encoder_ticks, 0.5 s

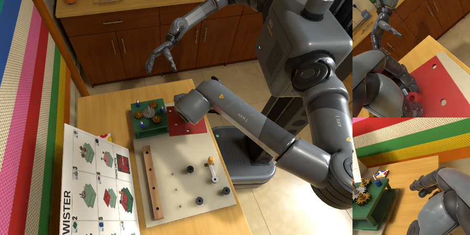R joints 20 70 -42 104 -65 23 -169, 526 -115 115, -9 80 -60, 100 9 -3, 96, tips 17 -13 122, 29 106 123, 6 107 125, -18 107 121. L joints 42 92 -39 132 117 -56 -38, 438 181 178, 0 0 -100, -13 99 0, 14, tips 17 -31 124, 25 -62 125, 6 -62 125, -14 -43 56. Torso joints 631. Base. Camera 508 615 827, -4 -55 -84, -100 4 2
2278,2849,1576,3230,1314,2312,127,96,17,-13,122,29,106,123,6,107,125,-18,107,121,2527,3100,1607,3548,3383,1410,1615,14,17,-31,124,25,-62,125,6,-62,125,-14,-43,56,631,0,0,2048

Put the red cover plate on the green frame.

2278,2850,1576,3231,1314,2312,127,96,17,-13,122,29,106,124,6,107,125,-18,107,121,2562,3053,1546,3569,3142,1482,1965,0,20,-52,117,24,-51,121,6,-51,120,-13,-43,56,631,0,0,2048
